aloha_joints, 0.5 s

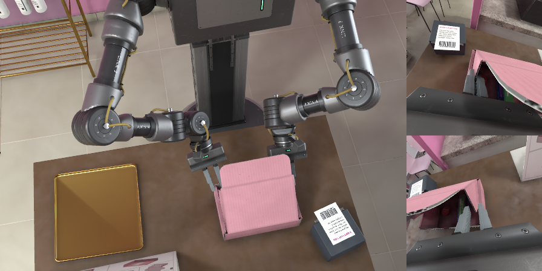R joints 77 29 -130 121 0 -72 -54, 499 -132 941, 73 18 -66, 11 -98 -14, 19. L joints 75 5 -122 104 -79 -72 23, 528 93 924, 77 -1 -63, 0 -100 1, 2. Torso joints 866. Base. Camera 1062 -228 2391, -45 5 -89, 19 98 -4
[1.312, 0.085, -2.121, 1.821, -1.387, -1.251, 0.393, 0.02, 1.336, 0.506, -2.268, 2.103, 0.008, -1.261, -0.945, 0.17, 0.866, 0.000, 0.000, 0.000]

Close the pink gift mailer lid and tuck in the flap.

[1.317, 0.088, -2.124, 1.819, -1.368, -1.236, 0.374, 0.00, 1.343, 0.752, -2.149, 2.131, -0.111, -0.815, -0.796, 0.17, 0.866, 0.000, 0.000, 0.000]
